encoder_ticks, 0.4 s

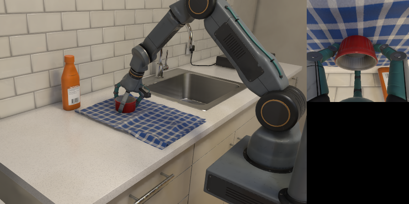R joints -1 40 97 -6 22 -64, 685 5 941, 41 0 -91, 46 86 20, 86, tips 0 -57 147, 45 24 147, -39 22 146. Torso joints 536. Camera -139 882 1412, 56 -74 -36, -78 -62 5
2041,2507,3151,1977,2293,1320,86,0,-57,147,45,24,147,-39,22,146,536

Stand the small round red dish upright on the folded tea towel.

2041,2507,3152,1976,2293,1321,121,0,-69,147,58,33,147,-60,34,146,536
